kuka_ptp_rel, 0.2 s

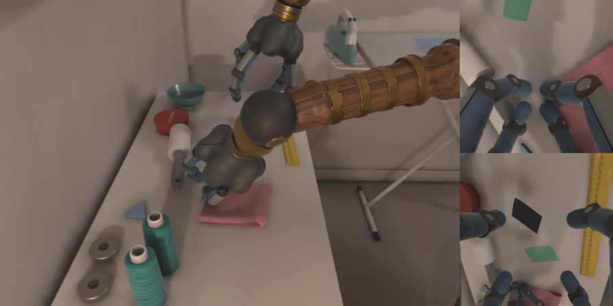R joints 40 81 -79 81 68 -85 -96, 881 -273 126, 31 0 -95, -67 71 -22, 109, tips 0 -65 179, 64 0 179, 0 64 179, -65 0 179. L joints -37 79 92 50 -46 -68 -27, 978 -59 25, 39 -46 -79, -91 -7 -41, 23, tips 0 20 178, 22 0 179, 0 -22 179, -21 -1 178. Torso joints 287. Camera 888 519 504, 7 -81 -58, -100 -6 -3

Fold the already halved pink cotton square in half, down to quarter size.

R: PTP_REL {A1 -0.03, A2 0.00, A3 0.00, A4 -0.06, A5 0.01, A6 0.01, A7 -0.03}
R: GRIP(109.7)
L: PTP_REL {A1 0.03, A2 0.00, A3 -0.02, A4 0.03, A5 0.02, A6 -0.05, A7 -0.03}
L: GRIP(25.9)
L: SET_thumb({thumb_x 0.0, thumb_y -0.1, thumb_z 0.7})
L: SET_index({index_x -1.2, index_y 0.0, index_z -0.1})
L: SET_middle({middle_x 0.0, middle_y 1.2, middle_z -0.1})
L: SET_ring({ring_x 1.1, ring_y -0.1, ring_z 0.5})
